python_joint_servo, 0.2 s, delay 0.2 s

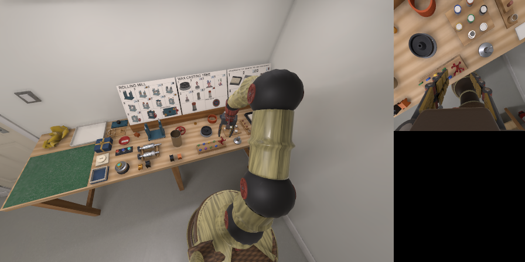R joints 22 12 26 99 0 42 10, 523 -193 146, 0 0 -100, -52 -85 0, 60. Torso joints 255. Camera 48 167 890, 59 -19 -78, -30 -95 0
arm.servo_j([0.376, 0.212, 0.460, 1.734, 0.001, 0.734, 0.169])
arm.gripper.move(0.060)
torso.move(0.255)

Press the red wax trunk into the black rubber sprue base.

arm.servo_j([0.373, 0.282, 0.511, 1.720, 0.002, 0.625, 0.170])
